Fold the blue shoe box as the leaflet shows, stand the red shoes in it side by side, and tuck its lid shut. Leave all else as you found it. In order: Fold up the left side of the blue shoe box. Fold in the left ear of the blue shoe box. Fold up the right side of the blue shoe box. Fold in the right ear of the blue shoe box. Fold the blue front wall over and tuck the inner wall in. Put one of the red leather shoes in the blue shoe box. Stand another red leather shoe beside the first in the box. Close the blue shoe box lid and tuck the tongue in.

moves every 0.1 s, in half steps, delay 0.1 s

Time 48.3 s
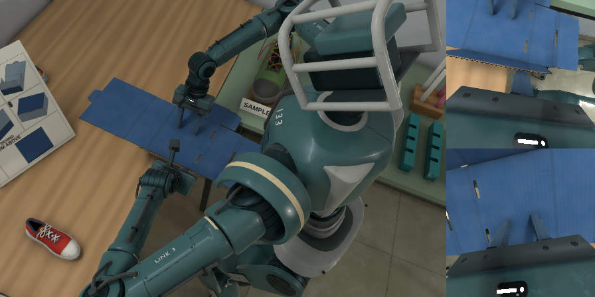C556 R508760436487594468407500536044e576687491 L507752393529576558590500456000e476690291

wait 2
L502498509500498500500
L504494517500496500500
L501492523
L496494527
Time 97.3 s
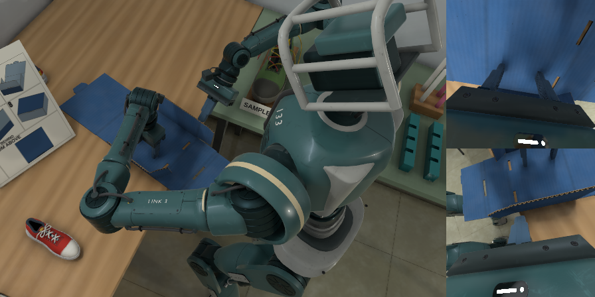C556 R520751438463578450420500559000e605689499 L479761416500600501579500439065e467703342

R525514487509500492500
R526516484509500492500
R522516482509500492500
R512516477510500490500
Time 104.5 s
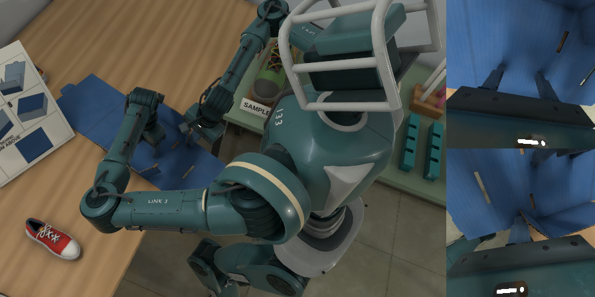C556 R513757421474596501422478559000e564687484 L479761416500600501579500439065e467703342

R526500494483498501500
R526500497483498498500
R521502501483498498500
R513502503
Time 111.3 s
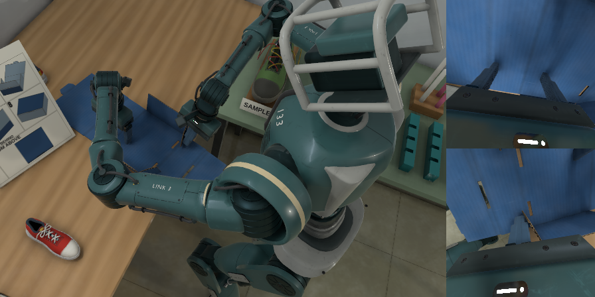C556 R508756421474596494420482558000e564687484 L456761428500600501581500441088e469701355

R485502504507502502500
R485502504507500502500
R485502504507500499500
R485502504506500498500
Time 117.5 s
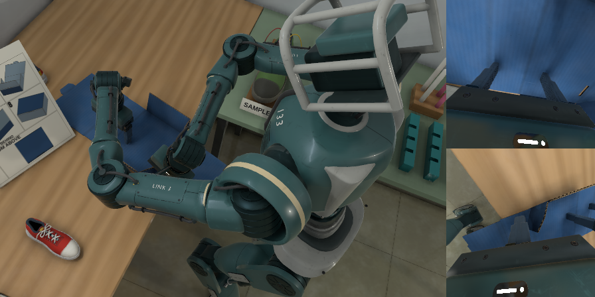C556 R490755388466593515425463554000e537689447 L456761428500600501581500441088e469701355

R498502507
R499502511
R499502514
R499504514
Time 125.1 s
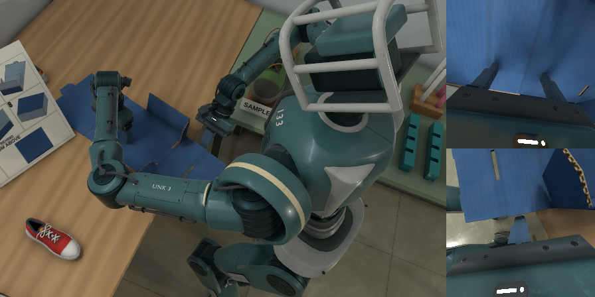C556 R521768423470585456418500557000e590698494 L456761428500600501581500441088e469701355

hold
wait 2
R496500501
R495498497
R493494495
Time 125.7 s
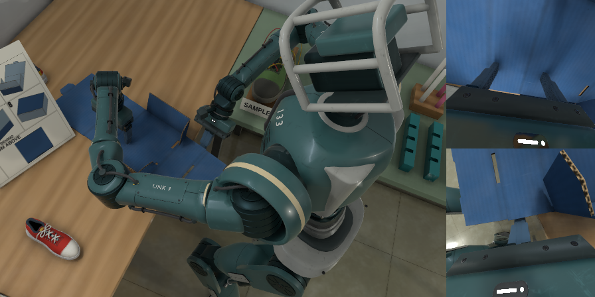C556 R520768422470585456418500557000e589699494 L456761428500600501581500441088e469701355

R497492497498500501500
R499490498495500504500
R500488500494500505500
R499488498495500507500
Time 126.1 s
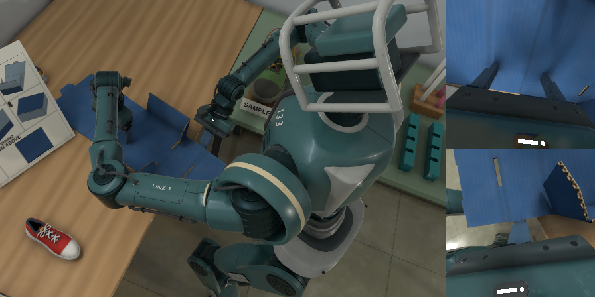C556 R520766421468583455418500557000e591698494 L456761428500600501581500441088e469701355

R497488500498500510500
R499488498499500514500
R499488498500500516500
R499488498501498517500
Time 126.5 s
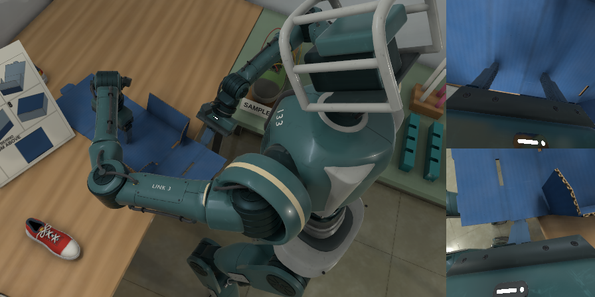C556 R520764421461580454418494557000e595699495 L456761428500600501581500441088e469701355

R496486498504498517500
R494484499505498519500
R496486501507500518500 L499528498
R496486501508500516500 L499528498500498503500
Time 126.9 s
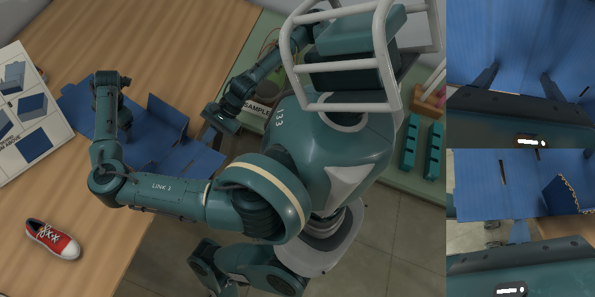C556 R520761421452576456419481556000e599701495 L456761428501600500581499441088e469700355

R494488502510498515500
R491486502510498515500
R491486502510500515500
R491486502509500514500e507504499
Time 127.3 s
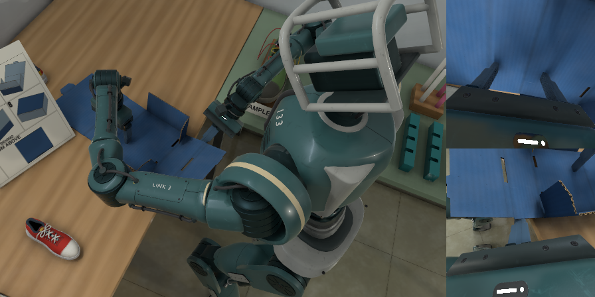C556 R519759422444573461422469554000e602703495 L456761428501600500581499441088e469700356

R490486503509500514500
R488486505509500514500
R488486505509500514500
R489486506509498514500
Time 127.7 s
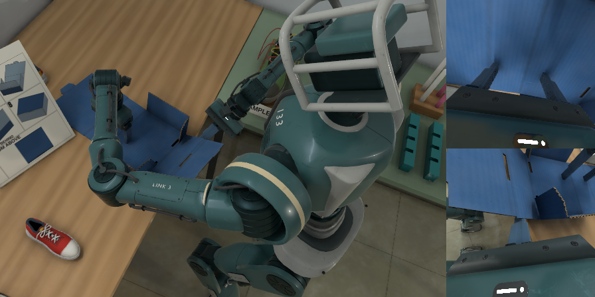C556 R517756423437570466426458552000e603704494 L456761428502600499581498441088e469700356

R491488505509498514500
R491488505510500512500
R489486506510502512500
R489486506510502512500
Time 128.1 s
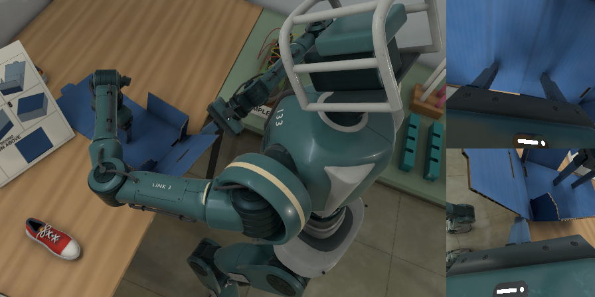C556 R516754424430566471430447548000e605706494 L456761428502600499581498441088e469700356

R489490506512502511500
R488490507513504510500
R485490507512504508500
R485490507512504508500
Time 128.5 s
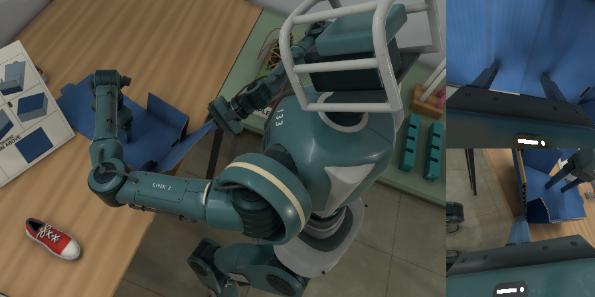C556 R514751425425563478435438545000e604708492 L456761428502600500581499441088e469700356

R484490506512504508500
R484492506512506508500
R486494501512508505500
R487496497514508504500
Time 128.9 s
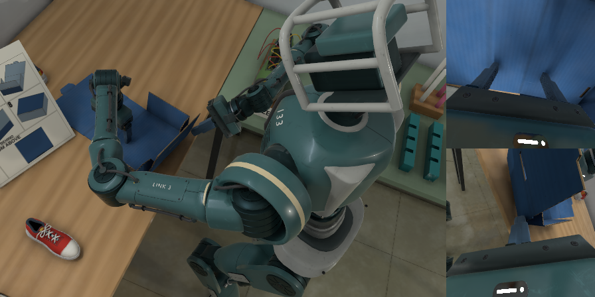C556 R512750426421560487440431542000e602711491 L456761428501600500581499441088e469700356

R488496495515508503500
R488498495513508503500
R488500495508508501500
R487502497507508499500
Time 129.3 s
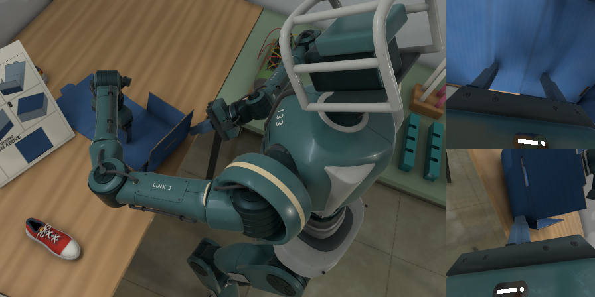C556 R510748425420560498444426538000e596715488 L456761428500600500581500441088e469701355

R487502497509508498500
R488502495509508498500
R488504495507506499500
R489504496506506498500
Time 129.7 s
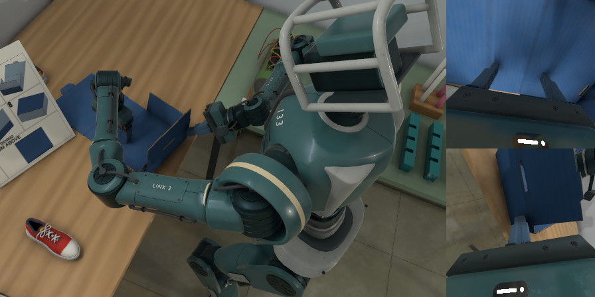C556 R508748424420560506446424537000e591718484 L456761428500600501581500441088e469701355

R489504496505506496500
R488504495505506496500
R488504495506506498500
R489504493506506498500
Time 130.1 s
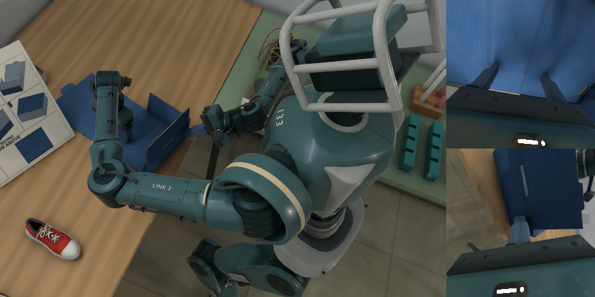C556 R507748423421561512447424537000e586720481 L456761428500600501581500441088e469701355

R489504493506506498500e472502484
R491504495505506496500
R491504495505506496500
R489504493504506499500
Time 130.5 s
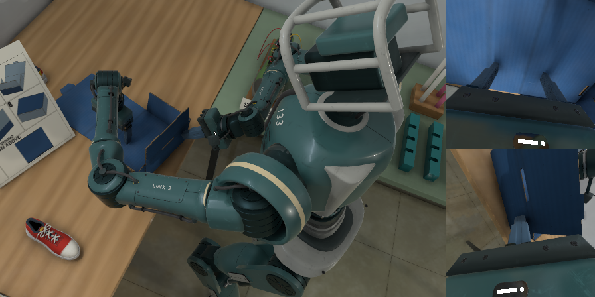C556 R506747421423561518448423536000e580720478 L456761428500600501581500441088e469700355

R489506493506506498500 L499528498
R489506493506506498500
R491506495506506498500
R492506496
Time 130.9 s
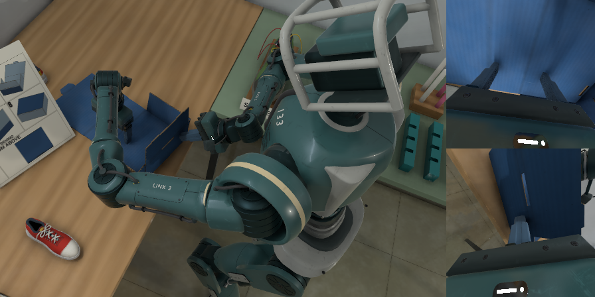C556 R504748420424560524449422536000e576722474 L456761428500600501581500441088e469700355

R494504499
hold
hold
hold
Re491490505
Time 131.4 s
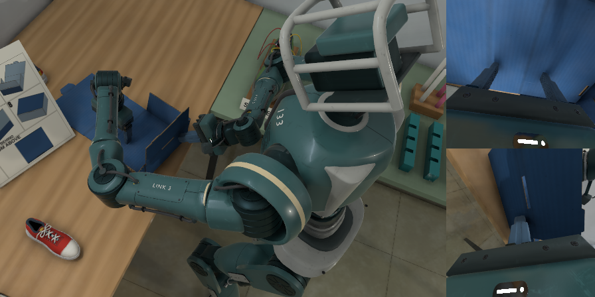C556 R504748419424560525449422535000e575722473 L456761428500600501581500441088e469700355

Re473464514
R496504501e458440519
Re451430517
Re451428512
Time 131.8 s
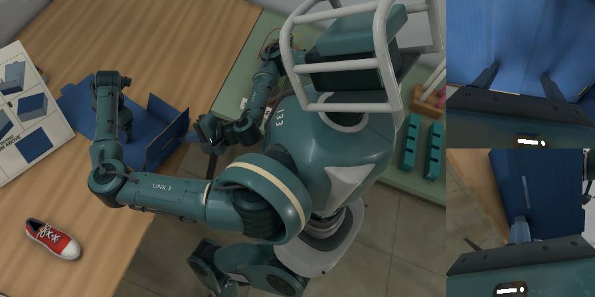C556 R504748419424560525449421535000e568712476 L456761428500600501581500441088e469700355

Re451424507
Re452420501
Re454420494
Re454420488
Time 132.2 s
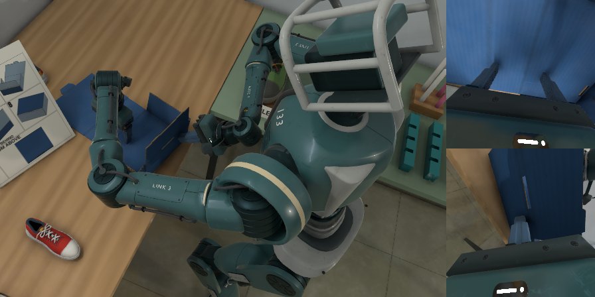C556 R504748419424560525449421535000e558696476 L456761428500600501581500441088e469700355

Re455420480
Re457418473
R497502503e470438476
hold
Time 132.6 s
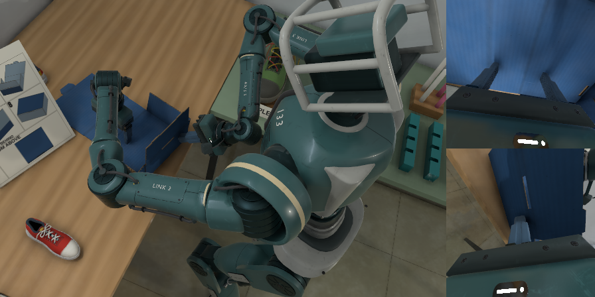C556 R504748419425561525449422535000e550681472 L456761428500600501581500441088e469700355

hold
hold
R497498500502500499514
R497492497503500500515
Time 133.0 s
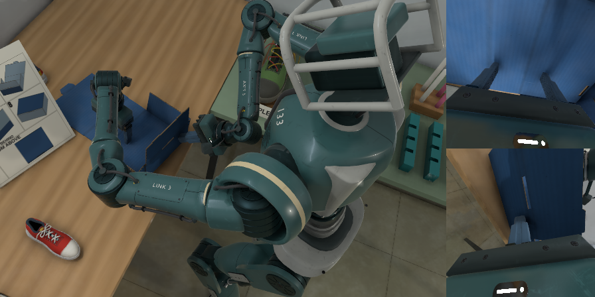C556 R504748419425561525449422535000e550680471 L456761428500600501581500441088e469700355

R499486496
R502484496500500500520
R500482497500502500500
R500484500502504499516
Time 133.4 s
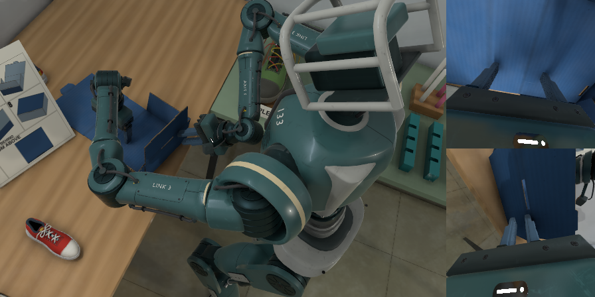C556 R505745418425560526449421535026e549679471 L456761428500600501581500441088e469700355

R498482501
R495484504502504499514
R489488509503504497500
R482490512503504497510
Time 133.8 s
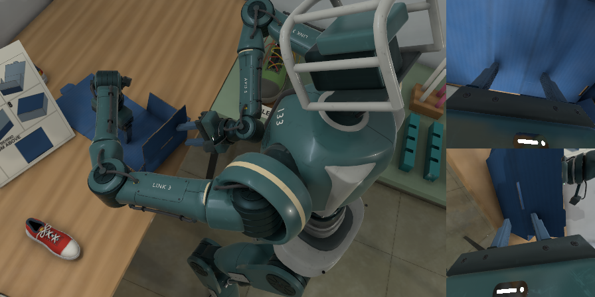C556 R505741418426561529449421535049e549677470 L456761428500600501581500441088e469700355

R477494516502504499500e500484503
R474498519502504499511
R474504519503504497500
R476508518502504496500
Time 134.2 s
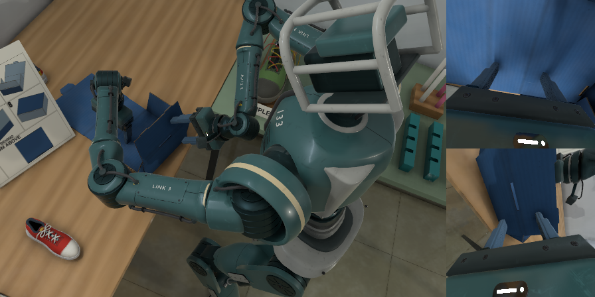C556 R500740421428561532449421535068e549675471 L456761428500600501581500441088e469701355

R483514514494504487500
R488514510489506478500
R492516506487506472500
R494518505486506470495
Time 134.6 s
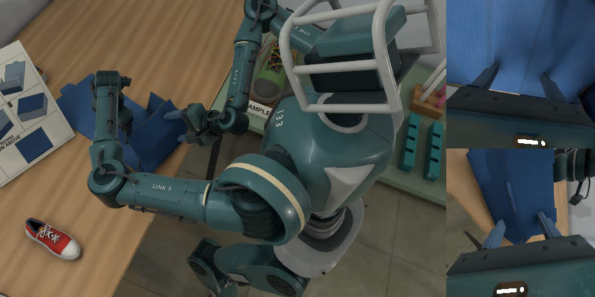C556 R497741423436569533443428540069e550674472 L456761428500600501581500441088e469701355

R494518505485504469500e505492506 Le505510496
R495518504485504469495
R496518501486504470500
R496520501486504470497
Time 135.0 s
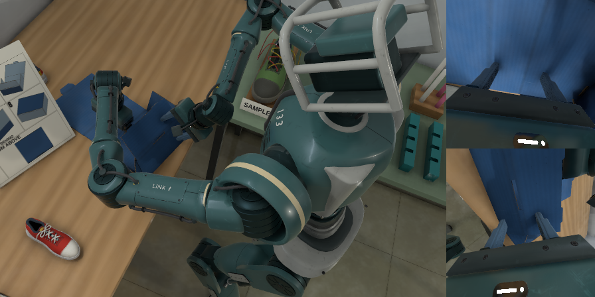C556 R496744424453584527431446548061e551673473 L456761428500600501581500441088e469701355

R497520500486504470500
R499520498484502471495
R500520497484500474500
R500520500484500477495
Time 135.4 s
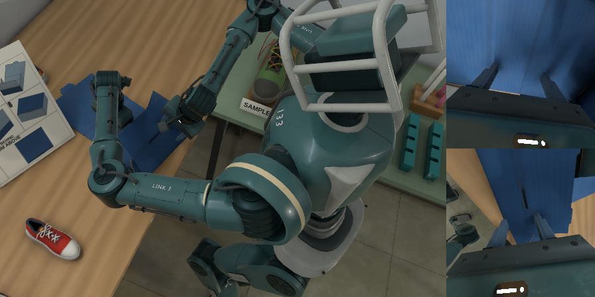C556 R496747424472594519423466554053e551675473 L456761428500600501581500441088e469701355

R502520499485500479500
R503520497485500479494
R503520497488500482500
R503520497490500485494
